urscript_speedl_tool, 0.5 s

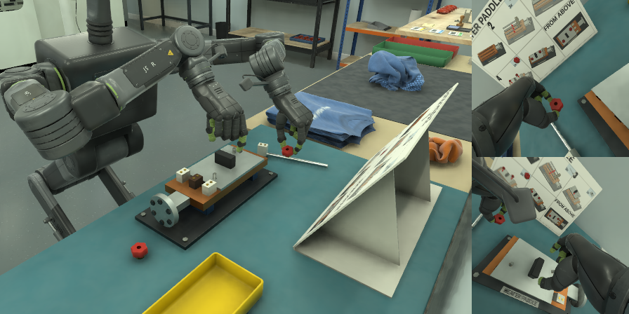R -14 392 742, -1 100 0, 79 0 -61, 41, tips 15 8 124, 15 86 126, 6 44 74, -10 40 66, -22 39 59. L 150 458 842, -1 100 1, -75 -1 66, 9, tips 16 -29 124, 16 -63 125, 6 -45 62, -10 -42 56, -22 -41 51. Base. Camera 1375, 1 50 86, 100 -2 0

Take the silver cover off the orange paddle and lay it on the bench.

speedl(in_tool([0.011, -0.005, 0.000, 0.00, 0.00, 0.00]), a=5) # right
rq_move(144) # right
set_thumb([0.000, 0.000, 0.000]) # right
set_index([0.000, 0.000, 0.000]) # right
set_middle([0.000, 0.000, 0.000]) # right
set_ring([0.000, 0.000, 0.000]) # right
set_little([0.000, 0.000, 0.000]) # right
speedl(in_tool([-0.001, 0.001, 0.076, 0.01, 0.00, 0.00]), a=5) # left
rq_move(254) # left
set_thumb([0.000, 0.000, 0.000]) # left
set_index([0.000, 0.000, 0.000]) # left
set_middle([0.000, 0.000, 0.000]) # left
set_ring([0.000, 0.000, 0.000]) # left
set_little([0.000, 0.000, 0.000]) # left
set_base([0.000, 0.000, 0.000])
